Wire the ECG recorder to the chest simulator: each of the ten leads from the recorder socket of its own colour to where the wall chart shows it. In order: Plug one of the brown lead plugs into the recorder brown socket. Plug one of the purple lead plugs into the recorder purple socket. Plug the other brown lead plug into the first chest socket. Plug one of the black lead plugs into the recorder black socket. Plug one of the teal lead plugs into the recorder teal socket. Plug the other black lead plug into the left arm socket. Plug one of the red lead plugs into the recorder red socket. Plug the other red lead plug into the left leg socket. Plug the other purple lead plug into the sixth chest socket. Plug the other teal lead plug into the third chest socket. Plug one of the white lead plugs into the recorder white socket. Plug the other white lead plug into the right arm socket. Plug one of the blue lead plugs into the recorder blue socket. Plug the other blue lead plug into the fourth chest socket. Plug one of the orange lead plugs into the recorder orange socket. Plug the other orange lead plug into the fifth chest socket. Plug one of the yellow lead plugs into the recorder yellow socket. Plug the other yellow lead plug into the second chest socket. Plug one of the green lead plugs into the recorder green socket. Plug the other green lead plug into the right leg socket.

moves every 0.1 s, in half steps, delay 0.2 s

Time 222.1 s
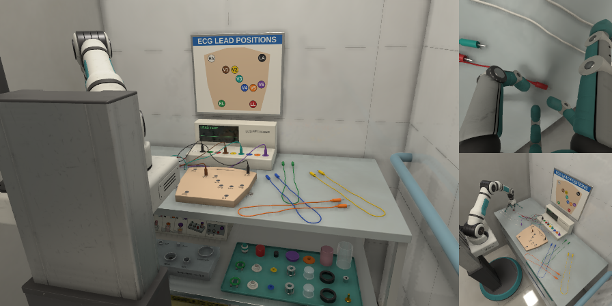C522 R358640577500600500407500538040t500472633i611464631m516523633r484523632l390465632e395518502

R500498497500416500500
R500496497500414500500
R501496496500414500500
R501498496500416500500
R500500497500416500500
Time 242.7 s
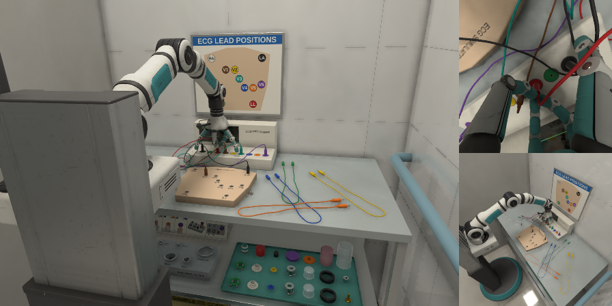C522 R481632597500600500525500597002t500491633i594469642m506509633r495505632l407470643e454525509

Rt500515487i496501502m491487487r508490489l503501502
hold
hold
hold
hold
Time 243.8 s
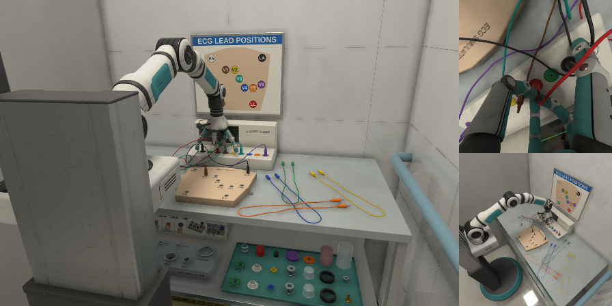C522 R481633597500600500525500597003t500490632i596468642m506509632r495506631l405469642e453525509

Rt500490501m506508501l493498494
Rt500496500m503504500l495498496
hold
R500488497
R500472497
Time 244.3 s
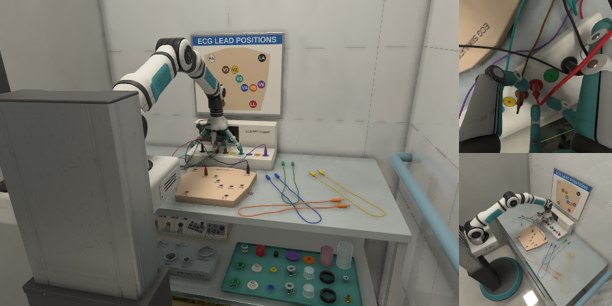C522 R481633597500600500525500597040t500472633i613463629m516522633r484522633l388464630e453525509

R508450497
R522432493
R530416489500498500500
R530404489500494500500
R500418487500474500500
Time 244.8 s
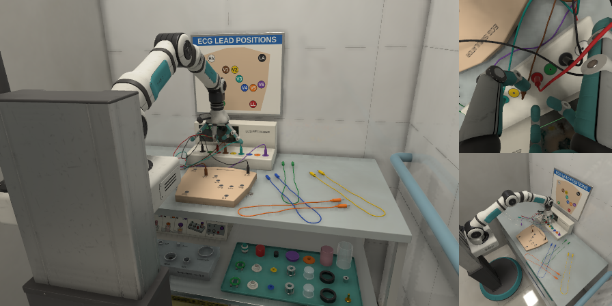C522 R484621596500600500525500597040t500472633i613463629m516523633r483523633l387463629e454518505

R453452484499440502500
R416482481498418499500
R403494480498410499500
R405500479500410500500
R406504480499410502500
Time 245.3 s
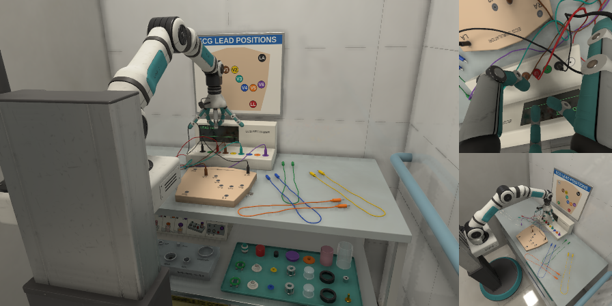C522 R475607592500600500478500598040t500472633i613463629m516523633r483523633l387463629e447507500

R408506479499410502500
R409506480500408500500
R409504480500408500500
R406504480499410502500
R408502481499410502500
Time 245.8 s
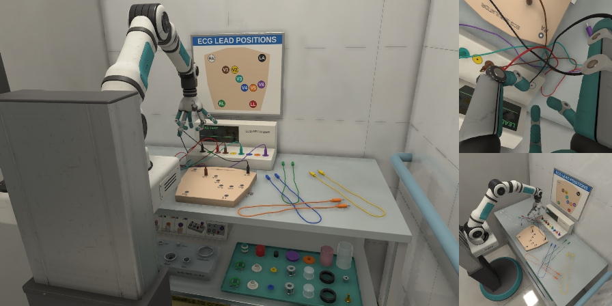C522 R450609587501600500412500548040t500472633i613463629m516523633r483523633l387463629e436500496

R409502483500410500500
R411502484502410501500
R411504484499410502500
R409504483499410502500
R408504479500410500500
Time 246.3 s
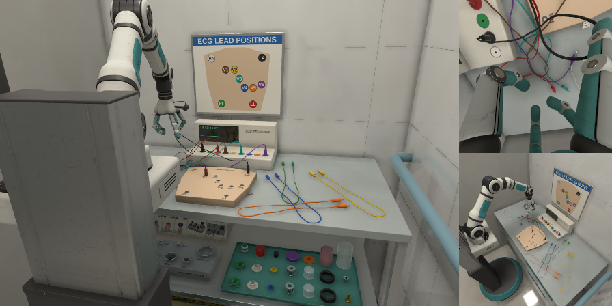C522 R424610583500600500406500466040t500472633i613463629m516523633r483523633l387463629e426497494

R409506477502410501500
R409514480500412503500
R425536483499426502500
R448568490500448500500
R471588494502470501500
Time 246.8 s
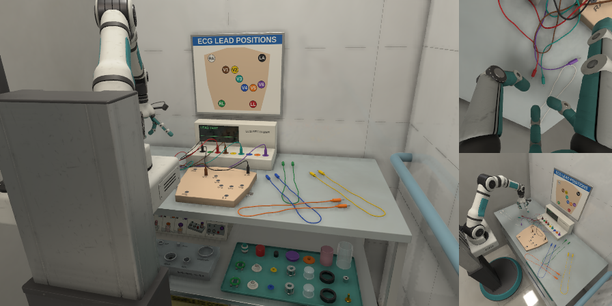C522 R400614578500600500461500408040t500472633i613463629m516523633r483523633l387463629e416498493

R488592495502488501500
R497584495
R501572496
R501548498
R501520498
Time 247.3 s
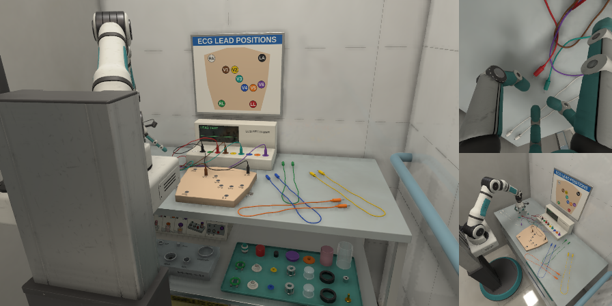C522 R394636577500600500480500402040t500472633i613463629m516523633r483523633l387463629e412509502

hold
hold
hold
R513520498500506500500t500503500m499499500r501498500
R521544497500510500500t500501500m500499500r500499500
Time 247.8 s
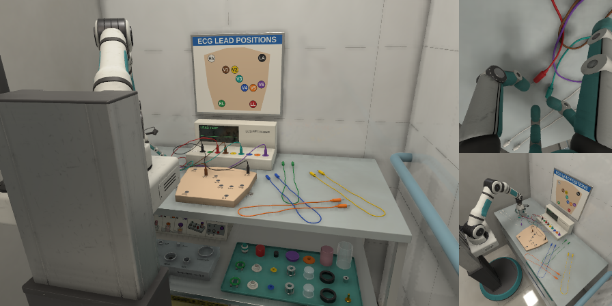C522 R394641577500600500480500402040t500472633i613463629m516523633r483523633l387463629e412510503

R524550497500510500500t500505497i499500501m498497498r502497498l501501501
R518542497500508500500t500501500i500500499m499499500r501499500l500501500
R511532499500506500500t500501500m499499500r501499500l500500499
R506522500t500504498i498501502m497496498r503496498l502501502
R501510498t500501500i502499498m500499500r501499500l499499499
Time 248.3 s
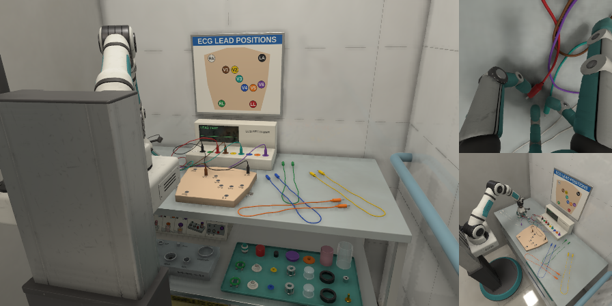C522 R398652577500600499473500404035t500475632i612464630m515521632r485521632l388464630e413517507

Rt500501499m500499500r501499499l500499500
Rt500504498i500500499m499497500r502497498l504501503
Rt500507496i496501503m497496499r504495497l506502505
Rt500505498i493502506r503496498l506502505
Rt500506497i494502505m497495498r504495497l506502505
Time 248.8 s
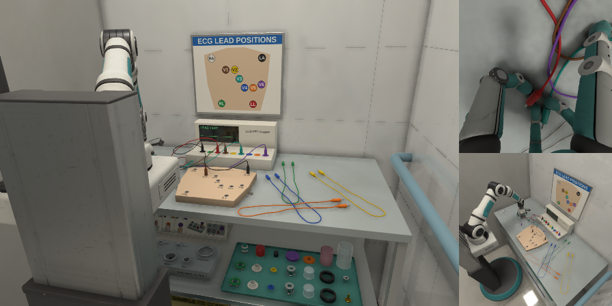C522 R398653577500600499472499404028t500479630i609464632m513518629r487518630l390464631e413518508

Rt500506497i494502505m496494497r504494497
R501502496t500506497i494502505l506502505
Rt500505499i493502505m497496499r503495498l506502505
Rt500505499m497496499r503495498
Rt500505498l506502505
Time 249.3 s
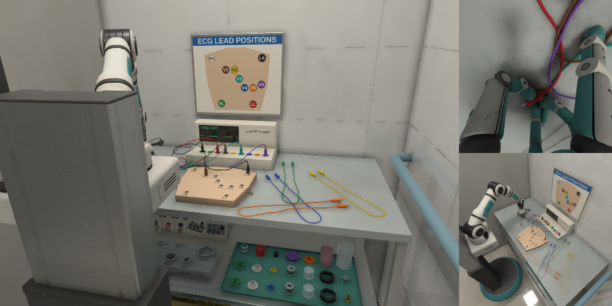C522 R398653578501600500472500404013t500486627i607466635m509512628r491512628l392465633e413517508

Rt500506497m497495497r504494497
Rt500507497m497494497l506502505
Rr504493496
Rt500507496m496493496
Rt500508495r504492494l508502506
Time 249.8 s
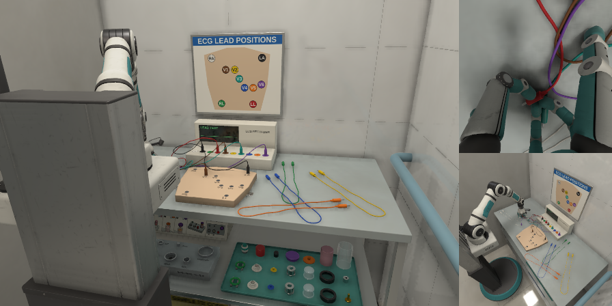C522 R398653578501600500472501404011t500488629i606466635m508512630r493512630l392465634e413517508

Rr504492494
hold
hold
R500490494m495492495
R491478495499502502500
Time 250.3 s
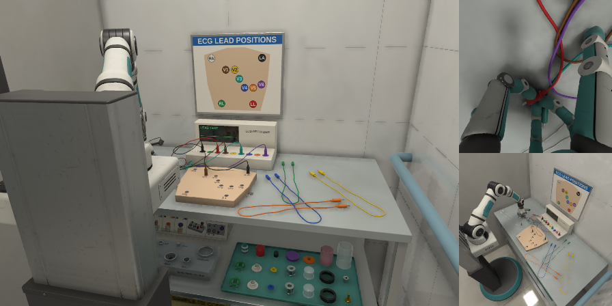C522 R398653578500600501472501404010t500488630i606466636m507511630r493512631l393466635e413517508

R458470493499506502500i494502504
R426466494500512500500i494502504r504492494
R405462494500518500500
R399458495500526500500i495501503
R402454500500544500500
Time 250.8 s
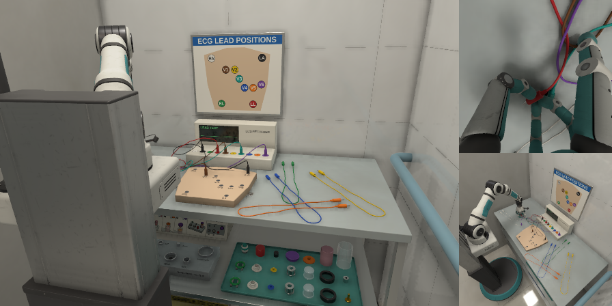C522 R387647577500600500466500406010t500488630i598468641m507511631r493512631l400468640e406514504

R412452504499562502500
R428452507499570502500
R444452510500574500500
R454454511500576500500
R463454513500576500500
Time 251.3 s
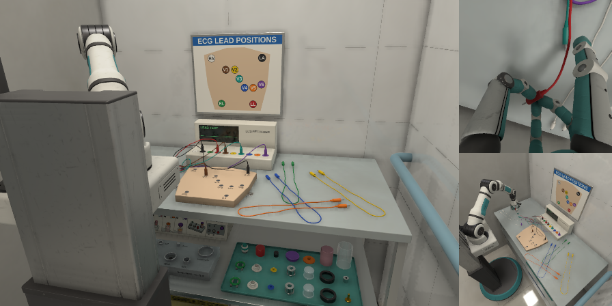C522 R364635578500600500425500434010t500488630i594469643m507511631r493512631l400468640e397514501

R484458515500576500500
R510460519502578501500
R542464525502578501500
R569464533499576502500
R589470537499574502500
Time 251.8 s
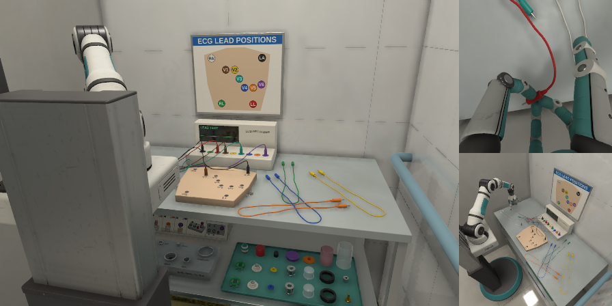C522 R359624583500600500400500500010t500488630i594469643m507511631r493512631l400468640e398513500

R598476539500572500500
R600476541501572498500
R598472542500572500500
R601472542500570503500
R604474545502568504500
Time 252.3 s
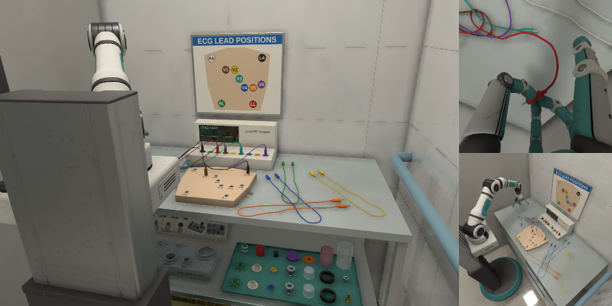C522 R383617594500600500423500563010t500488630i594469643m507511631r493512631l400468640e410513504

R603478552505564510500
R599484556508558515500
R597488559513550522500
R594490562519546527500
R590490567523544528500
